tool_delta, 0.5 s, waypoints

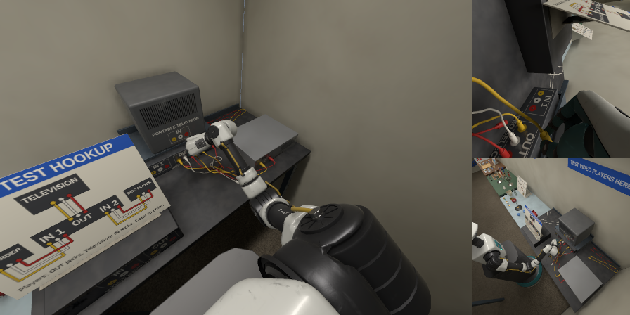R -195 516 525, -45 70 55, -77 0 -63, 0, tips 14 36 124, 17 57 126, 7 45 63, -10 42 56, -21 41 51. Base. Head -38 45. Camera 668, 1 73 69, 100 -1 0

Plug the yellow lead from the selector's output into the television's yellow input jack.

R458528531502501502499t502515496i502485494m500500500r500499500l501500500 B500500500
